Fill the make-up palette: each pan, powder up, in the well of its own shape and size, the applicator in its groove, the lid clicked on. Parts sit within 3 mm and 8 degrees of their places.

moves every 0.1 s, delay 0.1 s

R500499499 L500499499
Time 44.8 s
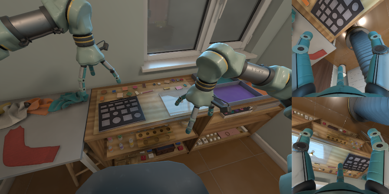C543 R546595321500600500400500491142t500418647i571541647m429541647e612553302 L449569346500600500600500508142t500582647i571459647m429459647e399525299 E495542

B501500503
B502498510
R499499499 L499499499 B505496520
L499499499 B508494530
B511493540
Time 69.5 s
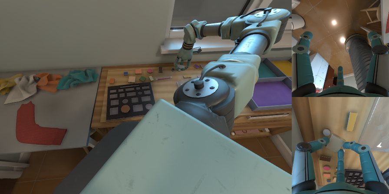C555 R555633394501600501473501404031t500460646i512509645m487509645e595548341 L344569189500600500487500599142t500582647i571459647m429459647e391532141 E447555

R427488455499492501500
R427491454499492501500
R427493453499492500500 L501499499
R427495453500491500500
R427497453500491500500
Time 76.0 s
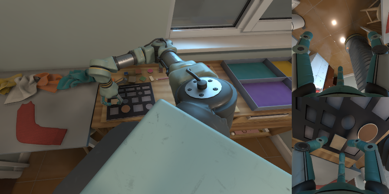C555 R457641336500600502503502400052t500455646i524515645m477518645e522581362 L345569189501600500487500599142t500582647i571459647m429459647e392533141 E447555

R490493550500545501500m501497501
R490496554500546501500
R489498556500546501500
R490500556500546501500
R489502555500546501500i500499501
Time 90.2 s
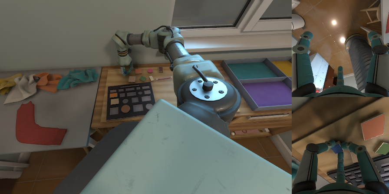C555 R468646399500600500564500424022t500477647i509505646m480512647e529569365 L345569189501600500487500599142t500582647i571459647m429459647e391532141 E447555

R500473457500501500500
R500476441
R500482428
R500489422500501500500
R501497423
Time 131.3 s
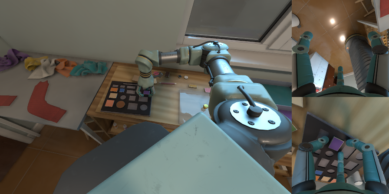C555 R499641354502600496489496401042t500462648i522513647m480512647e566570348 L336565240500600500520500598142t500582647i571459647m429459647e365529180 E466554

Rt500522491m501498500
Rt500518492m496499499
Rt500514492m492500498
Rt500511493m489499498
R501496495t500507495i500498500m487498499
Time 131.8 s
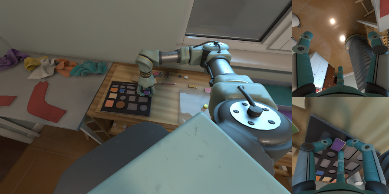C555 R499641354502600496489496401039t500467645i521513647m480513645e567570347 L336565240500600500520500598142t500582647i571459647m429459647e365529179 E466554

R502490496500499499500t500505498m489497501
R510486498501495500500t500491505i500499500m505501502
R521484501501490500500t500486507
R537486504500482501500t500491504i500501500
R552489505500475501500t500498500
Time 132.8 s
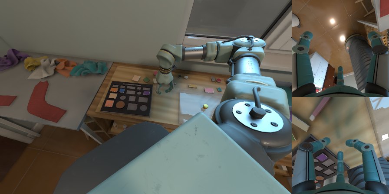C555 R530635356503600498536497407042t500462647i521512647m478513647e596559334 L336565240500600500520500598142t500582647i571459647m429459647e365529180 E466554

R588498507500467500500
R588499507500467501500
R588499507500467501500
R588500506500467501500
R588501507501467500500
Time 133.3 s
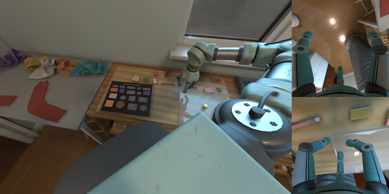C555 R565634360503600500573498432042t500462647i521512647m478513647e615552315 L336565240500600500520500598142t500582647i571459647m429459647e364529180 E466554

R588502507501467500500e523489464
R586502507500467500500e518492469
R582503506500467501500e513496476
R575504505500467501500
R564505504500467501500
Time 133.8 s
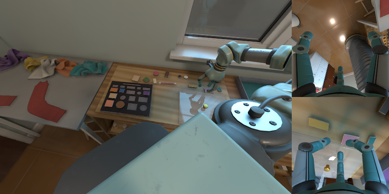C555 R596635363502600501594499467042t500462647i521513647m478513647e622549304 L336565241500600500520500598142t500582647i571459647m429459647e364528180 E466554

R552506504500469500500
R537505503501475500500
R524505501501482499500
R512503500501489499500
hold
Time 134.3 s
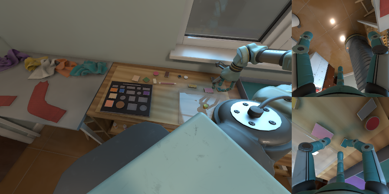C555 R616639365500600501600499506042t500462647i521513647m478513647e623548301 L336565241500600500520500598142t500582647i571459647m429459647e364529180 E466554

R501499499500498500500
hold
hold
hold
Rt500517501i506504500m494503500
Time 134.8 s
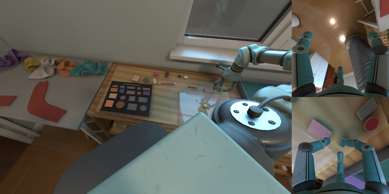C555 R617639365501600501600499510042t500462647i521513647m478513647e623548301 L336565241500600500520500598142t500582647i571459647m429459647e364529180 E466554

hold
Rt500517500m495503500
Rt500509499i503501500
Rt500504499
hold
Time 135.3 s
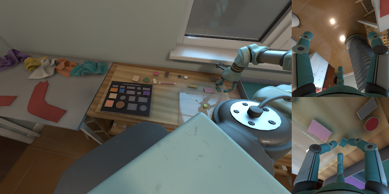C555 R617639365501600501600499510038t500483647i528516647m473516647e623548301 L336565241500600500520500598142t500582647i571459647m429459647e364529180 E466554

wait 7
R499502501
R499505503499500501500
R499509504
R499511503
R500511501
R500509500
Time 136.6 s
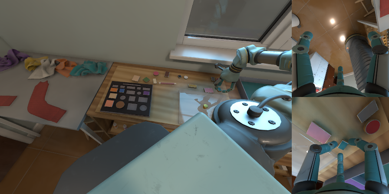C555 R617642366500600500600500509038t500483647i528516647m473516647e621549304 L336565241500600500520500598142t500582647i571459647m429459647e364529180 E466554

R500505499
R500502499500501500500
hold
hold
hold
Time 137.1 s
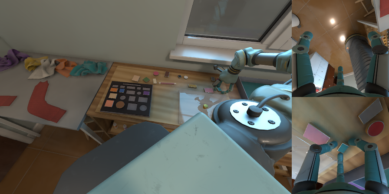C555 R617644366500600500600500509038t500483647i528516647m473516647e621550305 L336565241500600500520500598142t500582647i571459647m429459647e364529180 E466554

Rt500509500i492495500m508496500
hold
Ri493496500
hold
Rt500503499i496498499m504497499
Rt500505499i494498498m505496498
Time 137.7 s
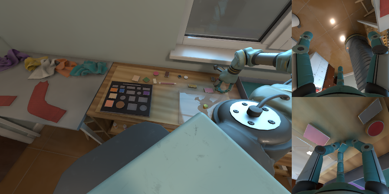C555 R617644366500600500600500509024t500490647i522512647m478513648e621550305 L336565241500600500520500598142t500582647i571459647m429459647e364529180 E466554

Rt500506498i492497497m507495497
Rt500506497i490497496m508496496
Rt500503497i490497496m509497495
Rt500501498i489497496m510498495
hold
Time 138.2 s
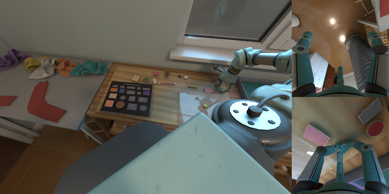C555 R617644366500600500600500509019t500494645i520512647m479510646e621550305 L336565241500600500520500598142t500582647i571459647m429459647e364529180 E466554

hold
Rt500498502i499500500m502502501
Rt500496503i499499500m503503502
R499495499t500496504i498499500m504504503
R497490499t500499501i496499499m506502501
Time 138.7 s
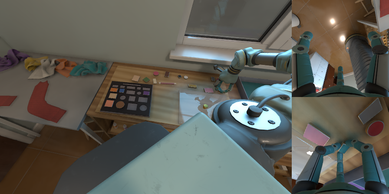C555 R617644366500600500600500509023t500491647i521511647m478513648e621550305 L336565241500600500520500598142t500582647i571459647m429459647e364529180 E466554

R491483499500502500500t500501499i494499498m508500499
R480476500500506500500t500502498i492499497m508496496
R464472501500511500500
R448471502500517500500
R434473502500521500500i498501500m501498498
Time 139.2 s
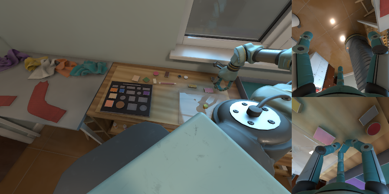C555 R609637367500600500600500501022t500492647i521511647m479512648e622548304 L336565240500600500520500598142t500582647i571459647m429459647e364529180 E466554

R425477503500524500500i497501500m502498497
R419481503500524500500i496501499m503498496
R417484504500525500500i494501498m505499496
R416487504500525500500i493500497m506500497
R416489504500525500500i492499497m508501499
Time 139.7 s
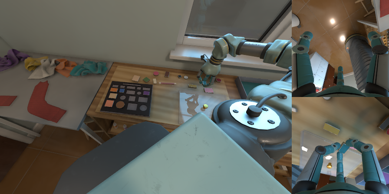C555 R579629368500600500595500470022t500492647i521513647m479510645e616551313 L336565241500600500520500598142t500582647i571459647m429459647e364529180 E466554

R415491503500525500500
R415493503500524500500e458513548
R415495503500524500500
R415496504500524500500
R415497503500525501500
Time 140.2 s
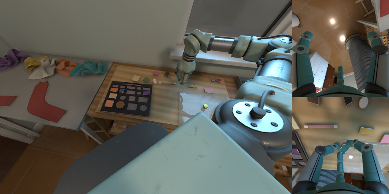C555 R545626370500600500580500440022t500492647i521513647m479512646e600556332 L336565240500600500520500598142t500582647i571459647m429459647e364529180 E466554

R415498503500525501500
R415500503500525501500
R415501503500525500500
R415503503500524500500
R415505503501524500500
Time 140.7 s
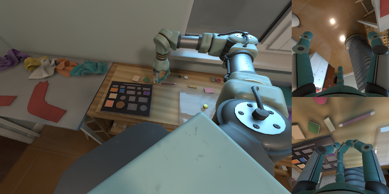C555 R511626371500600499555500416022t500492647i521513647m479512646e573562347 L336565240500600500520500598142t500582647i571459647m429459647e365529180 E466554

R416507503501524500500
R416509503501525500500
R420512503500525501500
R425514503500524501500
R436517502500524501500
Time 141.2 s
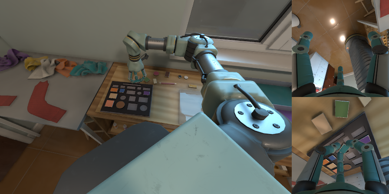C555 R477630373500600499523499403022t500492647i521513647m479512646e542568352 L336565240500600500520500598142t500582647i571459647m429459647e365529180 E466554

R448519502501523500500
R464519501501520500500
R479517501501516500500
R491511500501510501500
hold
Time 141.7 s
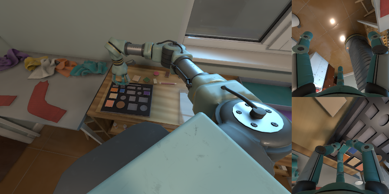C554 R462634376501600500494500400022t500492647i521513647m479512646e528570351 L338562244500600500521500598142t500582647i571459647m429459647e367525183 E466554

hold
hold
hold
R501499500500500500500
hold
R502500500499502500500
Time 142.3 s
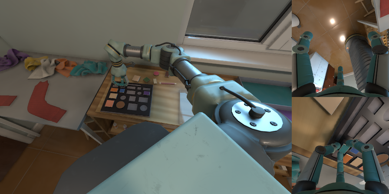C555 R459639374500600500492500400022t500492647i521513647m479512646e525574349 L336565240500600500520500598142t500582647i571459647m429459647e365529180 E466554

R504500500498503499500
R505501499497504499500
R504502499
R502503499
R501504499
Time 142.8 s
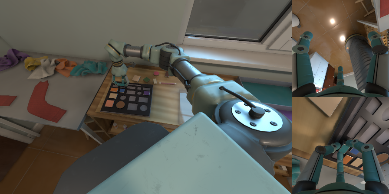C555 R460640374501600497489498401022t500492647i521513647m479512646e525574349 L336565240500600500520500598142t500582647i571459647m429459647e365529180 E466554

R501504500
R502503500
R502502500
Ri499498500m502499500
Ri498497500m503499501
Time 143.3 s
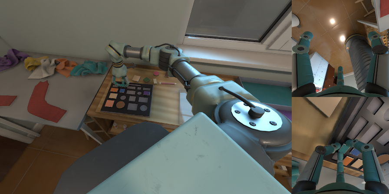C555 R460641374501600497488497401022t500492647i521513647m479512646e524575348 L336565240500600500520500598142t500582647i571459647m429459647e365529180 E466554

Ri497496499m505499500
Ri495496499m506498500
Ri493497498m507499499
Ri491498497m508499498
Rt500495500i497501498m502502499
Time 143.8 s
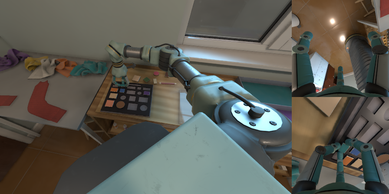C555 R459641374500600497489497401021t500492647i522510647m480511647e524575349 L336565240500600500520500598142t500582647i571459647m429459647e365529180 E466554

Ri501502498m499503499
Ri504504499m496505499
R502501499t500495500i506504500m494506500
Rt500493501i507504501m492506501
Rt500491501i502500501m492503502
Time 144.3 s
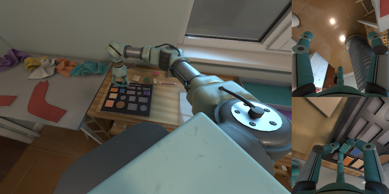C555 R460641374501600497488497401031t500487646i526514646m476515646e525575348 L336565240500600500520500598142t500582647i571459647m429459647e365529180 E466554

Rt500493502i499498501m494500503
Rt500496503i497497501m499495503
Rt500502502m503492502
hold
Rt500507498m503498499
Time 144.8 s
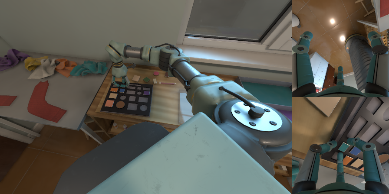C555 R459641374500600497489497401034t500482648i526512648m475512649e524575349 L336565240500600500520500598142t500582647i571459647m429459647e365529180 E466554

Rt500510496m504501497
Rt500510495m502504497
Rt500501499m503505497
Rt500496502m499502500
R502498500m498499501
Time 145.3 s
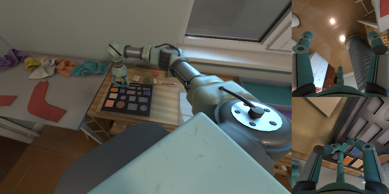C555 R460641374501600497488497401025t500491645i524512647m479515645e524575349 L337565240500600500520500598142t500582647i571459647m429459647e365529180 E466554

R502494500t500497501i502500500m498498502
R504489500500497500500t500498500i503500500
R509485501501490501500t500498500i501500500m499499501
R518483502501480501500t500499500i499501500m499500500
R530485505501468501500i498502499
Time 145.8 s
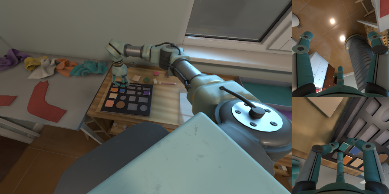C555 R461638374501600498494498400030t500486646i526512647m476513647e527572349 L336565240501600500520500598142t500582647i571459647m429459647e365529179 E466554

R542488508500460500500m499501499
R551491510500455500500
R557494511500453500500
R560496511500453501500
R562498511500452501500
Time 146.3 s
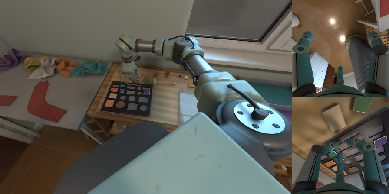C555 R478635378502600499548498412031t500486646i524514646m475514646e545566352 L336565240500600500520500598142t500582647i571459647m429459647e365529180 E466554

R562501511500453501500
R560503511500452501500
R556504510500452501500
R549505509500453501500
R541507507500455500500
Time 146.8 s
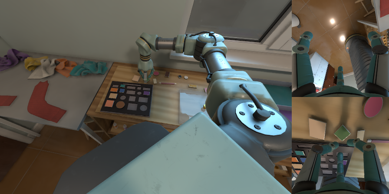C555 R501636382500600500592500461031t500486646i524514646m475514646e564562349 L336565240500600500520500598142t500582647i571459647m429459647e365529180 E466554

R530507505500461500500
R519507503500469500500
R511505502500479500500
hold
hold
